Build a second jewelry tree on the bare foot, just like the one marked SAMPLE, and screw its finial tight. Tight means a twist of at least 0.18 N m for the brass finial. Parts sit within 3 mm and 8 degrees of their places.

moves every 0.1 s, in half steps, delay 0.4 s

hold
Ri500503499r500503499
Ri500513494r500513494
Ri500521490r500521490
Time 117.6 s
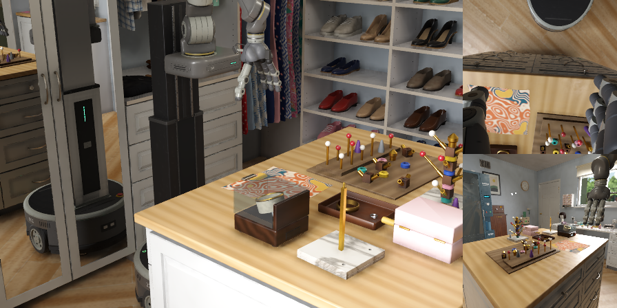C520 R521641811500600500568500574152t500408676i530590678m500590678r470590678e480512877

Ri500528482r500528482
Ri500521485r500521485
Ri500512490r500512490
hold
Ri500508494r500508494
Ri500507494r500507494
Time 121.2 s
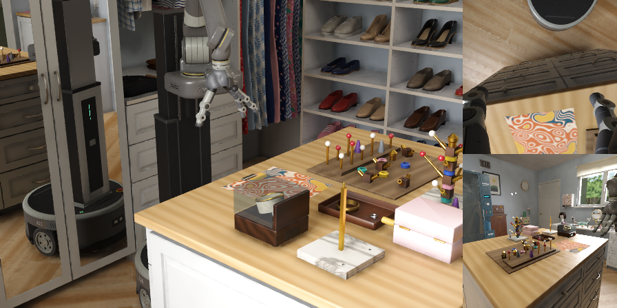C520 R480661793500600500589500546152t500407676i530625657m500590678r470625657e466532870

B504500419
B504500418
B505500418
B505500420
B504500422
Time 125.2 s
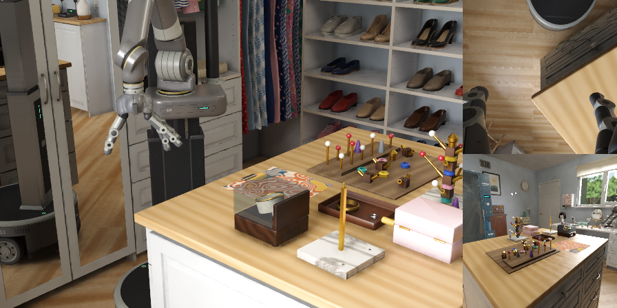C520 R432662715500600500598500519152t500407676i530625657m500590678r470625657e438532793

hold
hold
hold
hold
hold
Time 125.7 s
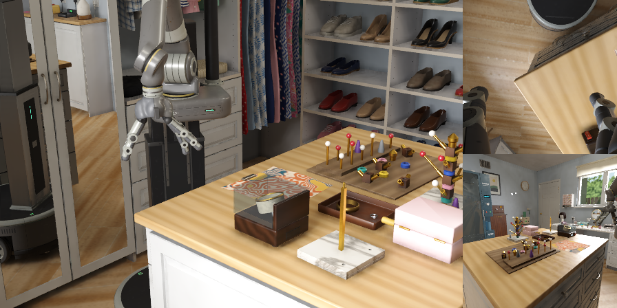C520 R441661708500600500597500525152t500407676i530625657m500590678r470625657e443532786

hold
hold
hold
R514494506500498500500t500508500m500492500
R530488514500496500500t500512500m500488500
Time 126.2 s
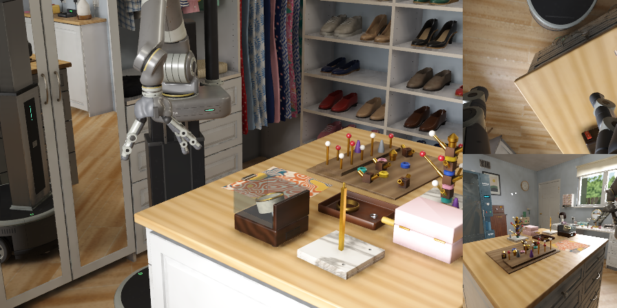C520 R441661708500600500597500525152t500407676i530625657m500590678r470625657e443532787

R552484526500492500500t500511500m500489500
R572484536500488500500t500509499m500490499
R584486543500486500500t500508499m500489499
R592488545500484500500t500507500m500489500
R594488545502484500500t500507500m500488500
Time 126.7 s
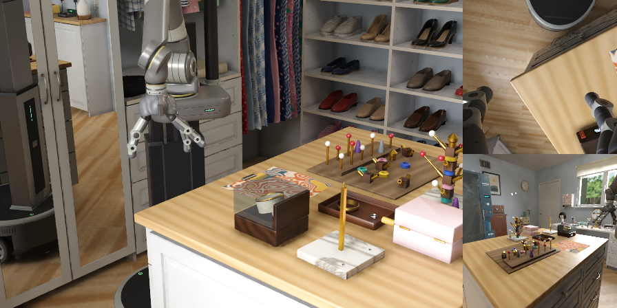C520 R448659711500600500596500528138t500418677i530625657m500579679r470625657e445530790

R596490547502484500500t500507500m500487500
R596492547500484498500t500507500m500488500
R596492547500482498500t500508500m500488500
R596494547502482498500t500508499m500488500
R596496547502482500500t500509500m500488500
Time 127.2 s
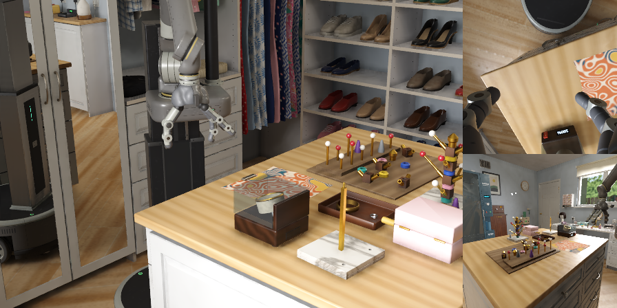C520 R476656725499600500590501544108t500429676i530625657m500560678r470625657e452527800

R596496547502482500500t500509500m500488500
R594496547500482498500t500510500m500488500
R594498545500482498500t500510500m500488500
R596498545502480498500t500510500m500488500
R596500545502480498500t500510500m500489500
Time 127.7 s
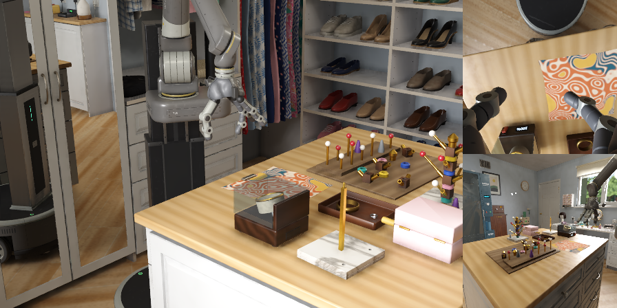C520 R500654737499600500582501557083t500438676i530625657m500545678r470625657e457526804

R596502547500482498500t500511500m500495500
R596502547500482498500t500512500m500496500
R596502547500480498500t500512500
R596504547500480500500t500512500
R594504547500480500500t500512500
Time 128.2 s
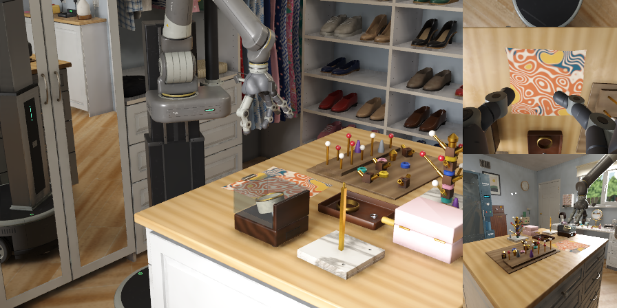C520 R529654751499600500569501572052t500454676i530625657m500529678r470625657e463528800

R594506547500480498500t500506498i500498502m500490497r500498502
R596506547500480498500t500503500i500499500m500499500r500499500
R596508547502482498500t500506498i500499501m500493498r500499501
R596510547500482498500t500512497i500496503m500486495r500496503
R594510547500480498500t500501500i500503497m500501500r500503497
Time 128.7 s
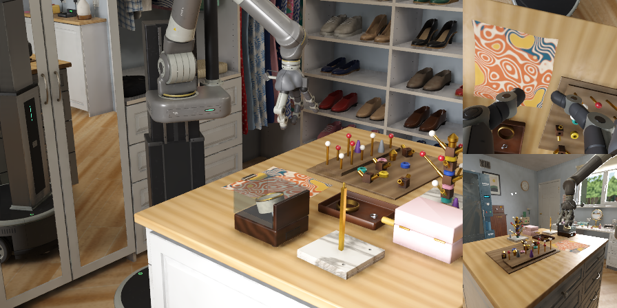C520 R553655763499600500556501583035t500468676i530625657m500526678r470625657e475533792

R594510547500480498500t500499501i500504496m500508502r500504496
R594512547500482498500i500505496m500512504r500505496
R594514547500482498500i500505496r500505496
R594516547500482498500i500505496r500505496
R594518545500482498500i500502498r500502498
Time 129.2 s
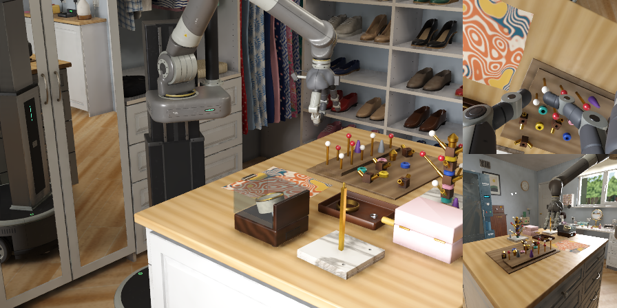C520 R579658776499600500540500592024t500473675i530620661m500520676r470620661e493542786

R594520545500482498500
R592524545500484498500
R592528545500484498500
R590532545500484498500
R588538543498484498500
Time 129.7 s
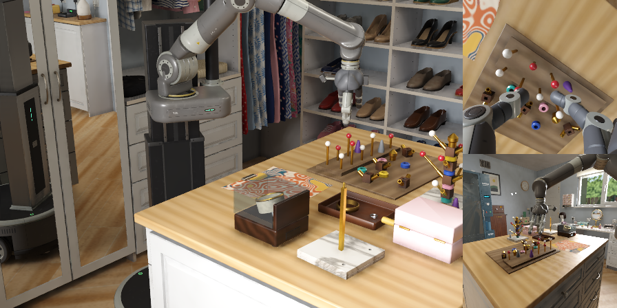C520 R605662789499600500523500597032t500471676i530624657m500526678r470624657e514557787

R582544539498484498500
R566550530500486496500
R546552520500490496500
R524542508
R508530502498496498500
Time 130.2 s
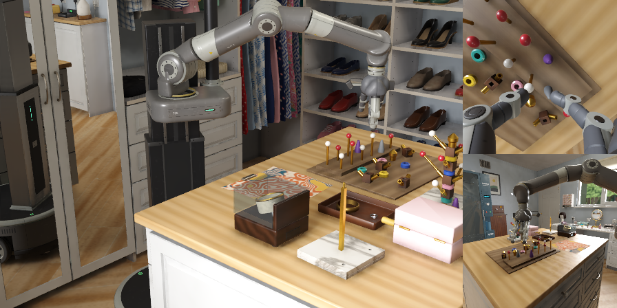C520 R630672801499600500508500600032t500471676i530624657m500527678r470624657e534580796

R502514500
R500502500500500498500
hold
hold
hold
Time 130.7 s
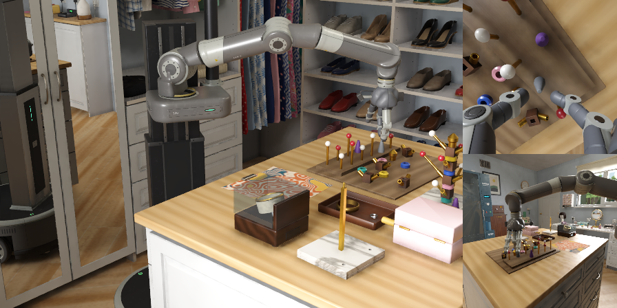C520 R636682804499600500502500600032t500471676i530624657m500527678r470624657e540591801

R500514500
R500530498
R500542498
R500544500
R498536500
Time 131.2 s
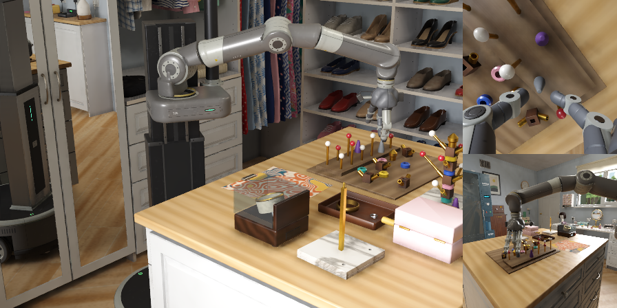C520 R636683804500600500503500600032t500471676i530624657m500527678r470624657e540591800

R498524500
hold
R500502500
hold
Rt500504500m500496500
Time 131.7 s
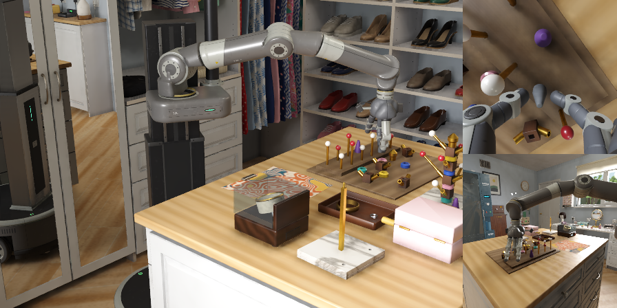C520 R636694804500600500503500600032t500471676i530624657m500527678r470624657e541596800

Rm500495500
Rt500504500m500495500
Rt500504500m500495500
Rt500504500m500495500
Rt500504500m500495500
Rt500504500m500498500
